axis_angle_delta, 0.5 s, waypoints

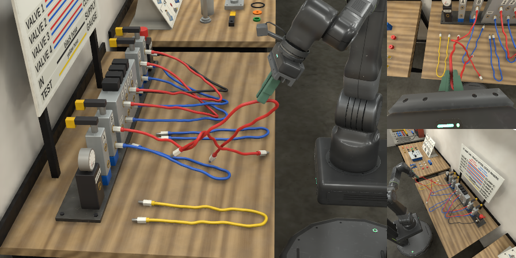R 334 319 307, 49 8 -87, 16 -99 0, 7. Base. Camera 302 1563 1025, 13 -83 -54, -99 -13 -5

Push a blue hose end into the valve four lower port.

position: 0.1 0.8 0.1; rotation: -0.02 0.93 0.37 2.7; gripper: 0.0
base: 0.0 0.0 0.0
